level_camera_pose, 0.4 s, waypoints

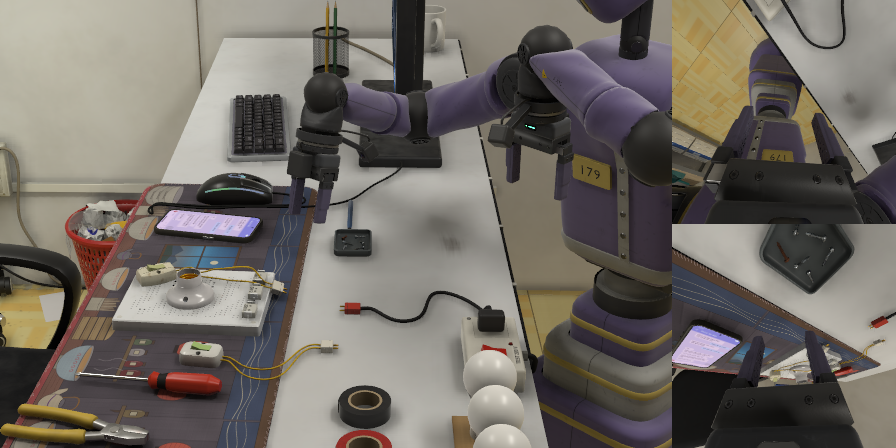R -47 717 1533, -16 96 -24, 67 -7 -74, 47. L 261 591 1352, 2 100 1, -68 0 73, 68. Camera 784, 0 43 90, 100 1 0
R488679633484596476567493426047 L565648588502600501432500573068

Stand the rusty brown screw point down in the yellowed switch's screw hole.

R498681639495598479597499475047
